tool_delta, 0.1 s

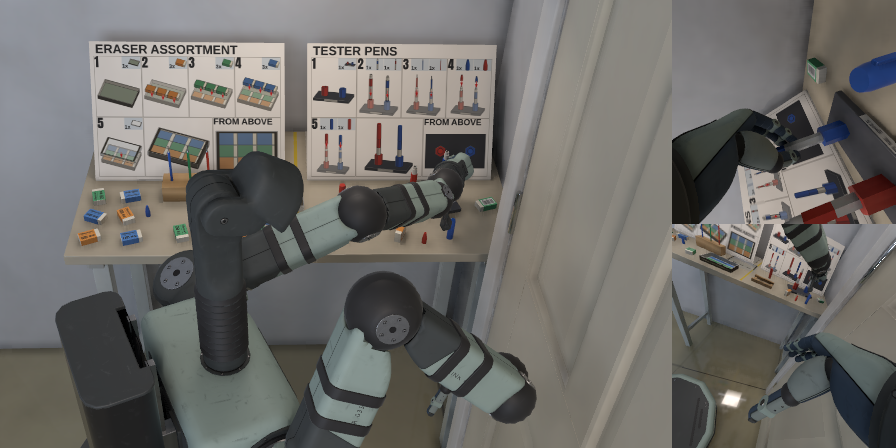R 199 1048 817, -41 91 6, 24 4 97, 81, tips 13 -10 103, 18 89 104, 3 89 105, -11 90 102. L 271 1067 1399, -34 57 75, -86 13 -49, 6, tips 12 -30 104, 20 -49 106, 5 -49 105, -9 -36 48. Base. Camera 1158, 2 66 75, 100 -4 0

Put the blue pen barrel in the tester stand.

R500500500 L502500501500500500494t502493498i499506498m499501499r500500500 B500500500
